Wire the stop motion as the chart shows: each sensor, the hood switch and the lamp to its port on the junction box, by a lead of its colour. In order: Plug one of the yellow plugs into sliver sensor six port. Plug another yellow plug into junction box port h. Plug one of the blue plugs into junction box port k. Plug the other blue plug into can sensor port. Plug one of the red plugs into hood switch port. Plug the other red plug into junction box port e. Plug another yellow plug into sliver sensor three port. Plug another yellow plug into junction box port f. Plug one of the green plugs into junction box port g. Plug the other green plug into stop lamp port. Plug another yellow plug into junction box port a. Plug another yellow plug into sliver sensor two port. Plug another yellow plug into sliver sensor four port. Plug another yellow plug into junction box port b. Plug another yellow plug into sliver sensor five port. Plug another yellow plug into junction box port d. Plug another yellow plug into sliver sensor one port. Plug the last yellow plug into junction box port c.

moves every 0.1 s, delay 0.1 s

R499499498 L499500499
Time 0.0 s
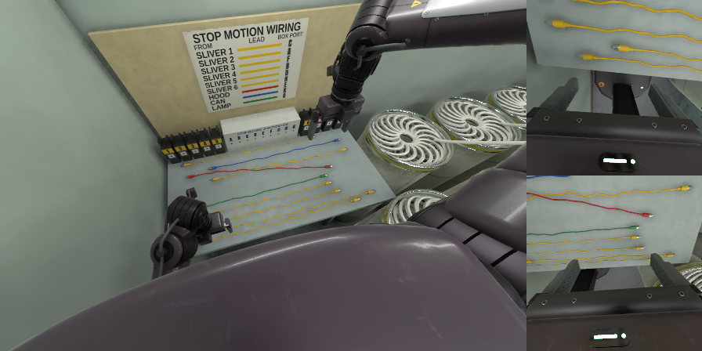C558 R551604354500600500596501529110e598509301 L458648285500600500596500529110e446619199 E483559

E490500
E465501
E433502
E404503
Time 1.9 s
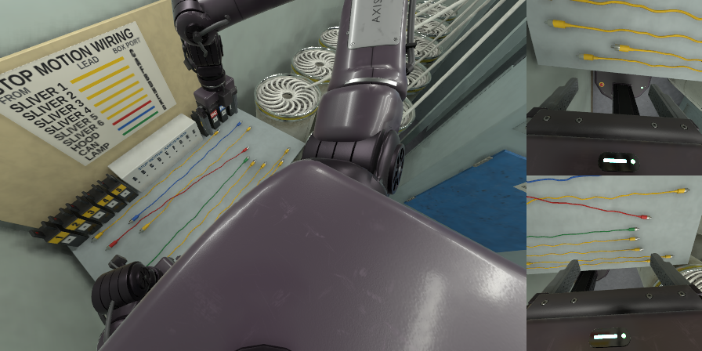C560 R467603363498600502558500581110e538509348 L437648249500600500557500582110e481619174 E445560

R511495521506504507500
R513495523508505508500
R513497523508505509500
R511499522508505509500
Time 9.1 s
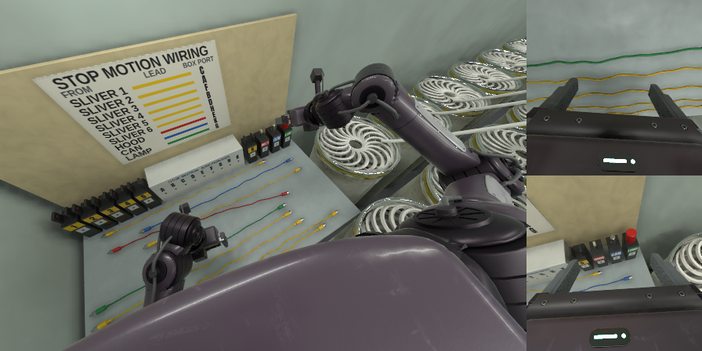C555 R525594377474564572594500534110e608574300 L455650282500600500594500534110e448620195 E480556

E583490
E548494
hold
hold
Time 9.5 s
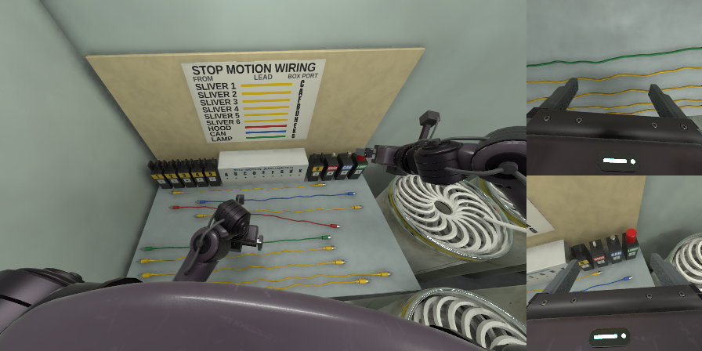C552 R587595348510564576599500487110e626575242 L482650296500600500599500487110e436621222 E507552

hold
hold
hold
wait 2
Le507502498
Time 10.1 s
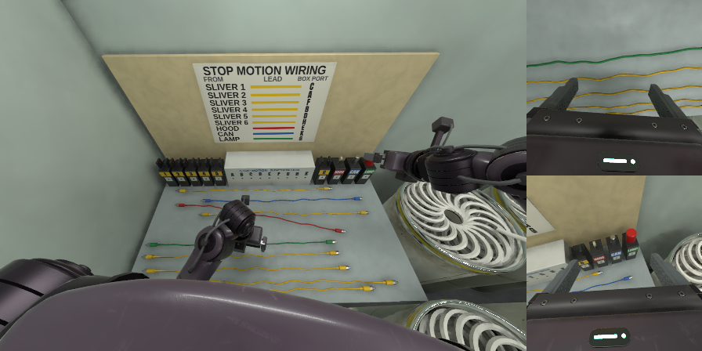C551 R593595344513564575598500482110e626575236 L485651296500600500598500483110e435621225 E510552

hold
Le506500498
hold
hold
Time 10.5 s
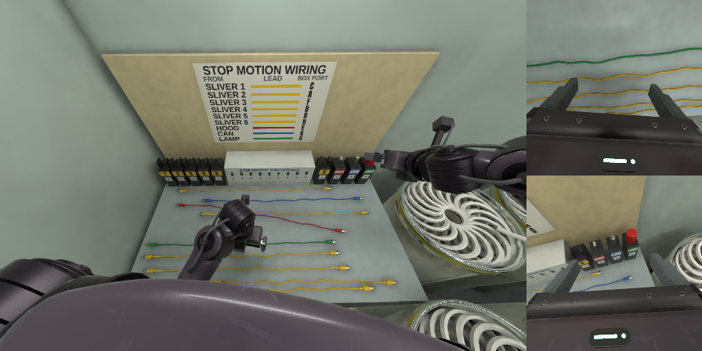C551 R593595344513564575598500482110e626575236 L485650296500600500598500483110e437621224 E510552

hold
R495507498497499500500e500499505 L497497506502498500500
R492517497493498501500e500497509 L496495513505497500500
R489524495490498501500e499496512 L493493521507495499500
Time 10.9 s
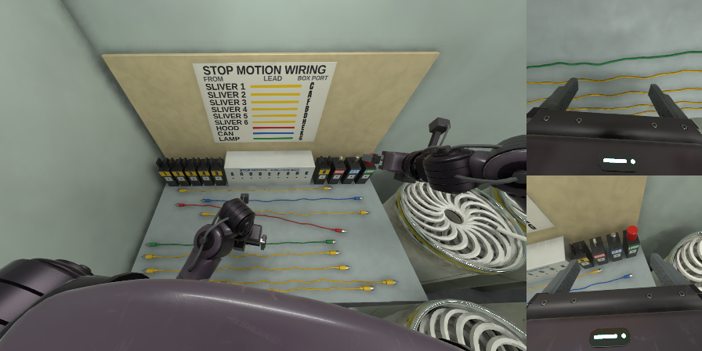C551 R592597344512567573599500484110e626574237 L484649299500600502599501485110e437621225 E510552

R487529494488497501500e499496515 L491491526508494499500
R486532493487497502500e498497517 L490490528509493500500
R486531494486497502500e497498519 L491489528510493500500
R486529494487496501500e495497521 L492488528509494499500
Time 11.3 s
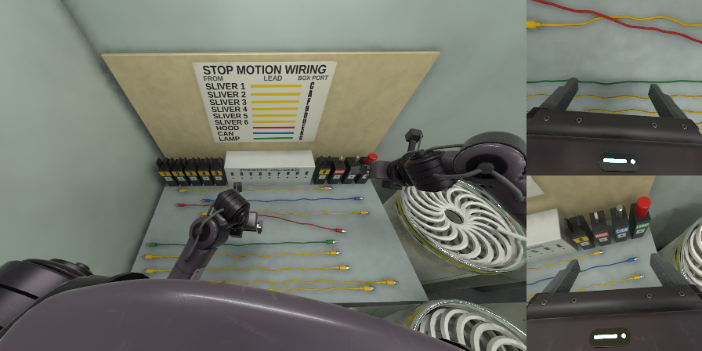C551 R586611341507580560599500488110e626573243 L481645310499599515600502494110e435623230 E510552

R485530492487497501500e495497521 L492489528509494499500
R485530492486497502500e494497521 L492489527510493499500
R486527492487497502500e494495520 L491489526509493500500
R489522493490497501500e495495516 L492492521507495500500
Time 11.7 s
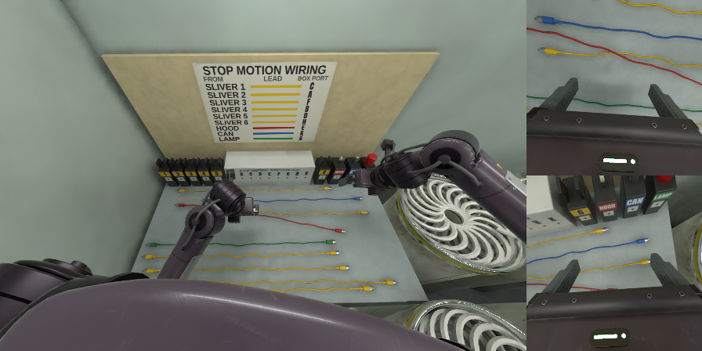C551 R581625339503591542600500493110e623571252 L478641323498596529600501504110e432623238 E510552

R492515495493498501500e497496512 L495494514505497499500
R496507496 L498496506503498499500
R499501497499500500500
hold
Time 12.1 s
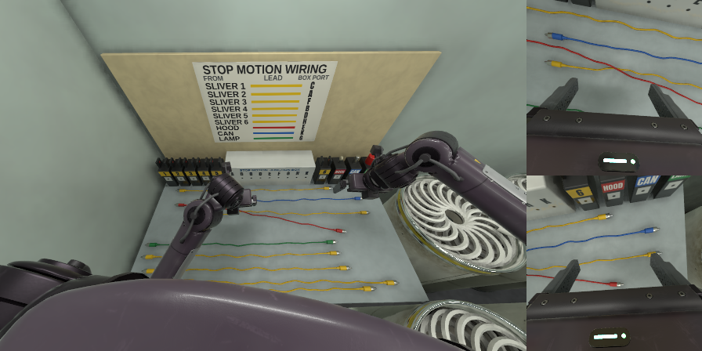C552 R578630337501594534600501495110e623569256 L476638328497594534600500509110e430623242 E510552

hold
hold
hold
hold
L498500498
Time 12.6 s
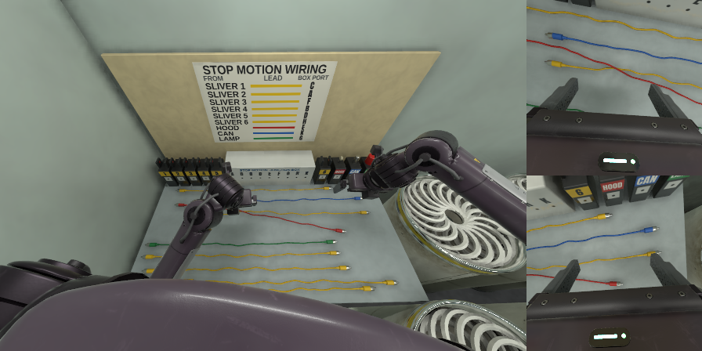C551 R578630337501594534600501495110e622569256 L476638328497594534600500509110e429623242 E510552

hold
hold
hold
Le497499504
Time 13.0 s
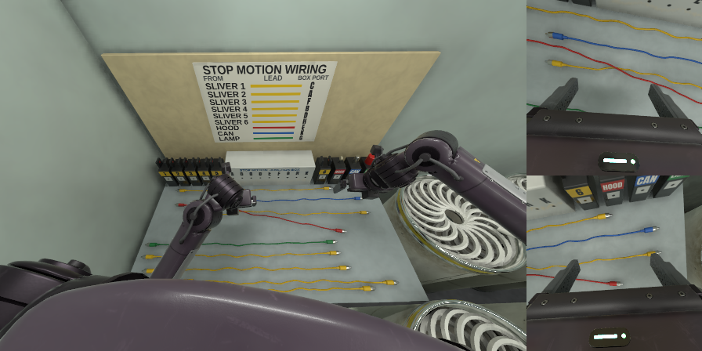C551 R578630337501594534600501495110e622569256 L476638328497594534600500509110e429623242 E510552

Le491497507
Le488497509
Le487497510
R498500499500500500470 L498499500500500500470e488497510
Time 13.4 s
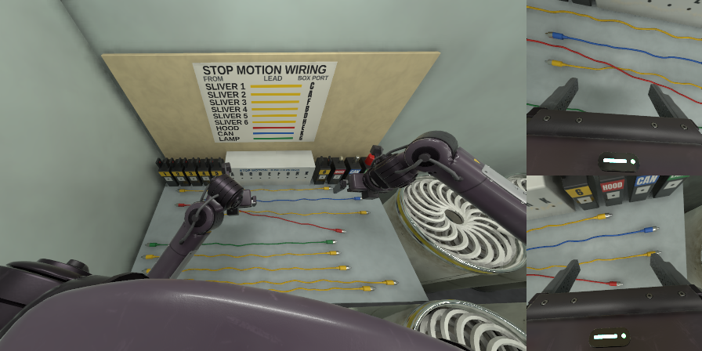C551 R578630337501594534600501495110e622569256 L476639328497594534600500509110e425622244 E510552

R498501501 L493500501
R497503503501499500500e499498504 L485501503501501500500
R495506505 L476502506
R494507506501499499500e497499506 L470502509502500500500
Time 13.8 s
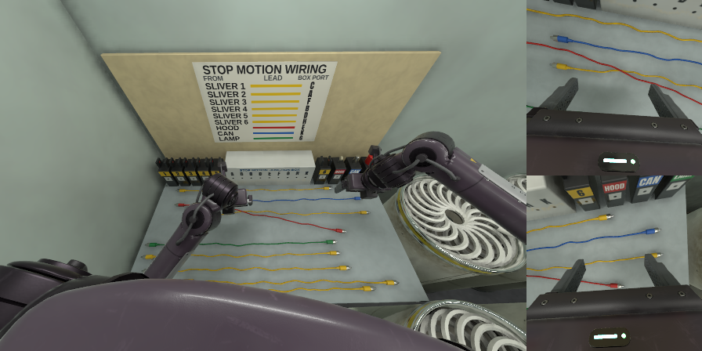C551 R577631338501594534600501496085e622568257 L471639329498594535600500508107e422621244 E510552

R492510507502499499500 L468503510502500501500
R492511509502499500500 L467504510502500501500
R491512509502499500500 L467504510502500500500
R492511509503498500500 L467504510502500500500
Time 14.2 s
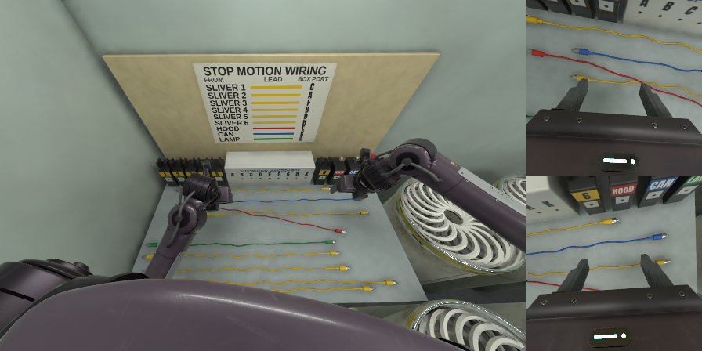C551 R575637342501593537600500497080e621571259 L458641334497593537600500508080e427622235 E510552

R491511508 L467504510502500501500
R491510509502499500500 L466503511502500501500
R490510510502498500500 L465503511502500501500
R491511509502498500500 L466503511502500501500
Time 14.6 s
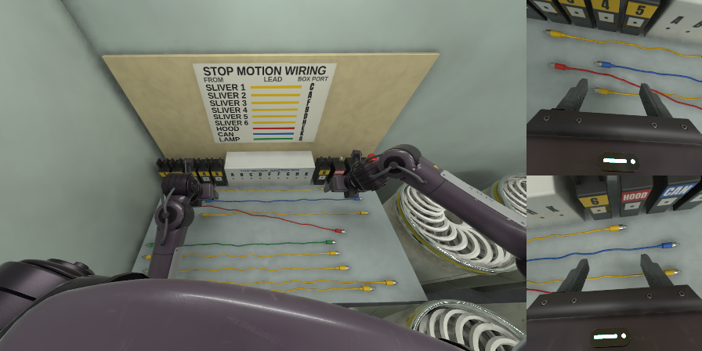C551 R571643347500592539600501500080e618574262 L443643339497592539600500507080e440623232 E510552

R492510508502499500500 L466502510
R493508507502499500500 L468501509502500500500
R495505505 L475501507
R496503503 L482501505
